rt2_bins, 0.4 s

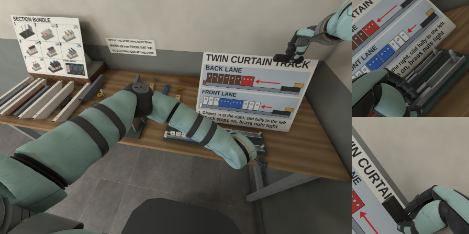R 616 -257 310, 21 -9 -97, 97 8 21, 11, tips 13 27 105, 18 51 105, 4 51 105. L 418 -146 39, 8 -13 -99, -99 7 -9, 15, tips 12 -26 104, 18 -53 106, 3 -53 106. Base. Head 12 46. Camera 124 14 548, 60 14 -78, 20 -98 -2

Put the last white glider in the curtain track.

0 128 128 128 128 128 128 255 128 128 128 128 128 128 128 128 128 128 135 128 128 128 128 209 128 128 128 128 128 128 128 128 128 128 128 128 128 128
